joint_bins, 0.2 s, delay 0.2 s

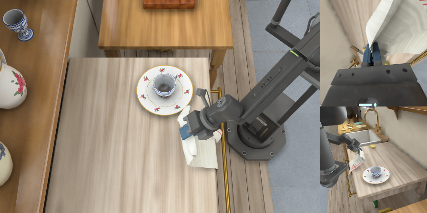R joints 4 38 87 -41 26 -30, 611 -127 149, 53 -32 -78, -67 41 -62, 3. Camera 862 46 1039, -27 -30 -92, -72 70 -2

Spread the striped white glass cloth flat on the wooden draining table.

130 137 121 115 128 144 0
